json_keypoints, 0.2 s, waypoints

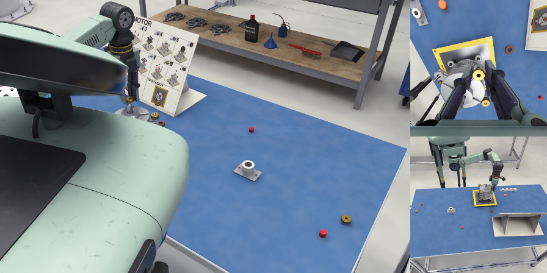R 702 201 177, 0 0 -100, 87 -49 0, 24. Base. Camera -195 -334 796, 76 24 -61, 30 -95 0
{"arm": {"points": [701.5, 201.1, 297.3, 682.7, 212.0, 177.3, 720.7, 190.4, 177.3]}, "base": [0.0, 0.0, 0.000]}

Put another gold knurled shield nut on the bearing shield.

{"arm": {"points": [701.5, 201.1, 291.3, 687.8, 209.1, 171.3, 715.6, 193.3, 171.3]}, "base": [-0.1, -0.1, 0.000]}
